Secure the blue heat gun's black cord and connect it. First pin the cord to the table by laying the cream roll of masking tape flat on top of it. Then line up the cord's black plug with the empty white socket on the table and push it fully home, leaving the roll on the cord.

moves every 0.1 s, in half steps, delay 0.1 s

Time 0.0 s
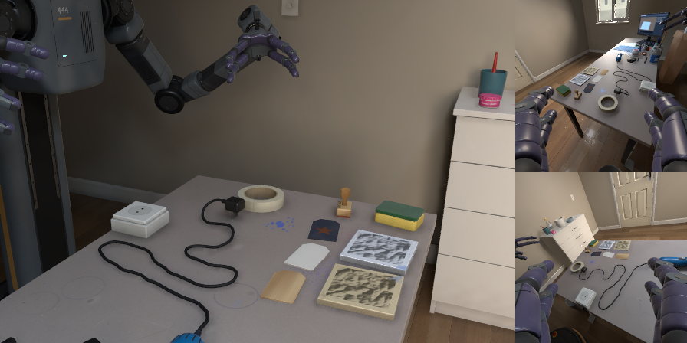C519 R403534463590540519507529405152t522413676i522587676m478587676r478413676e307579520 L501549608509539408401508494151t522588676i522412676m478412676r478588676e423588712

hold
R509504508505502503500
R523512521515508509500
R534520529522512513500
R541524536526514515500t500501500i500499500m500499500r500501500
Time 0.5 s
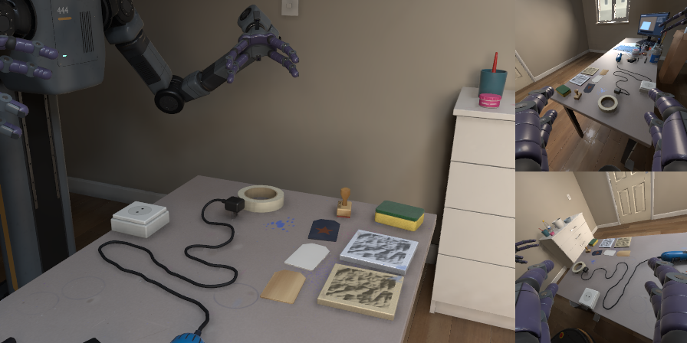C519 R406536466588543518501537407152t522413676i522587676m478587676r478413676e307579521 L501549608509539408401508494151t522588676i522412676m478412676r478588676e423588712

R543524537527516516500
R542524539527516516500
R542524539527516516500t500502501i500497501m500497501r500503501
R543526537527518516500t500506502i500491503m500491503r500509503
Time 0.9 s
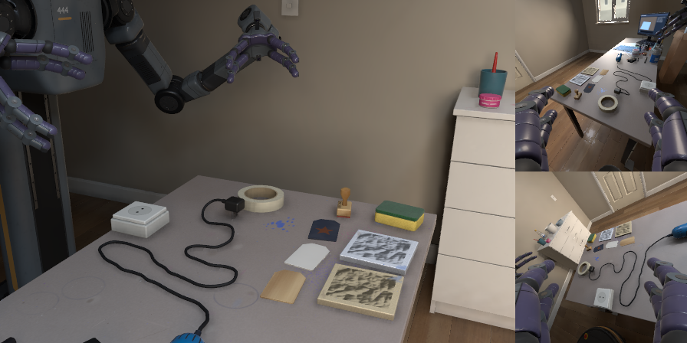C519 R416542475584551518484555418152t522414676i522586676m478586676r478414676e305578521 L501549608509539408401508494151t522588676i522412676m478412676r478588676e423588712

R545524538526518515500t500502501i500497501m500497501r500503501
R544524540526518515500t500507502i500490503m500490503r500510503
R543524537526520515500t500498499i500502499m500502499r500498499
R542524539526520515500t500506501i500491502m500491502r500509502
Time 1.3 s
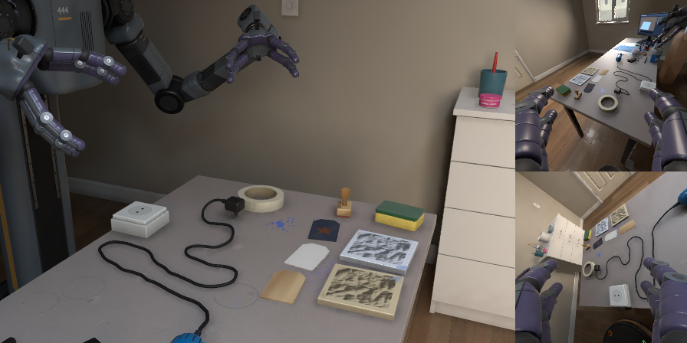C519 R426548483580558517466567434141t522419678i522579679m478579679r478421679e305577519 L501549608509539408401508494151t522588676i522412676m478412676r478588676e423588712

R543524537524520514500t500499498i500504497m500504497r500496497e510494487
R543526537524520514500t500504500i500497500m500497500r500503500
R543526537524522514500t500509501i500488502m500488502r500512502
R542524539523522516500t500502500i500500499m500500499r500500499
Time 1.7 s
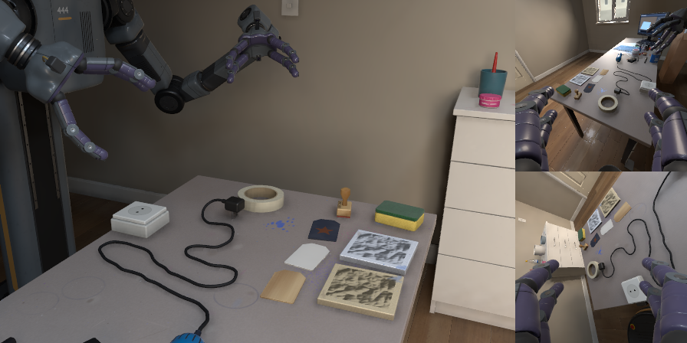C519 R435554492575564516448573455137t522421677i522578678m478578678r478422678e307574516 L501549608509539408401508494151t522588676i522412676m478412676r478588676e423588712

R542524539523522516500t500505500i500494501m500494501r500506501
R545526538524522514500t500496498i500507497m500507497r500493497
R545526538522524513500t500500499i500502499m500502499r500498499
R543526537521524515500t500506500i500494500m500494500r500506500e530488476
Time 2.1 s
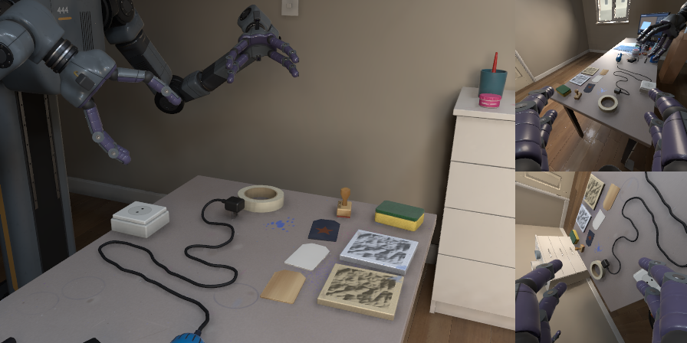C519 R445560500570570516433571479130t522425677i522574678m478574678r478426678e310570510 L501549608509539408401508494151t522588676i522412676m478412676r478588676e423588712

R543524537521524515500t500502499i500503499m500503499r500497499e537490478
R543524537521526515500t500505500i500497500m500497500r500503500
R543526537520526514500t500496499i500503498m500503498r500497498
R542528539520526514500
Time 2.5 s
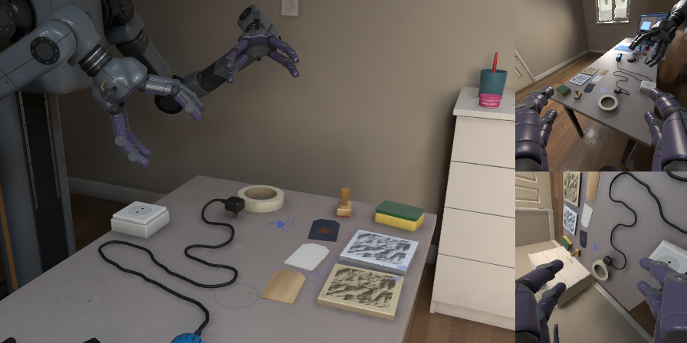C519 R454566509563576514423564504125t522429676i522573677m478573677r478427677e318567505 L501549608509539408401508494151t522588676i522412676m478412676r478588676e423588712

R542526539520526514500
R543526537518526513500e558514500
R543526537518528513500i500501500m500501500r500499500e563520507
R543528537517528515500
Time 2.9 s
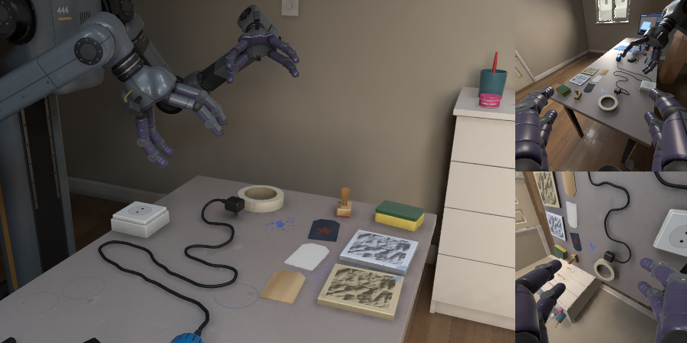C519 R464573517557581513420552529130t522425676i522574676m478574676r478426676e330568503 L501549608509539408401508494151t522588676i522412676m478412676r478588676e423588712

R543528537517528515500
R543528537517528515500
R542528539515528514500
R541528536513530513500
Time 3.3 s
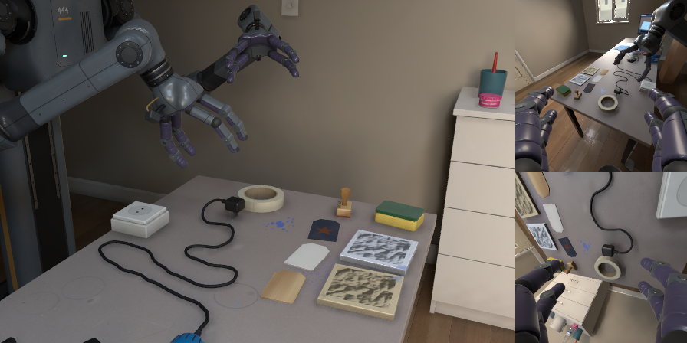C519 R473579525550586512424537553131t522425676i522575676m478575676r478425676e345571505 L501549608509539408401508494151t522588676i522412676m478412676r478588676e424588712

R541530536513530513500
R541530536513530513500e559518533
R541530536513530513500
R543530537512530514500
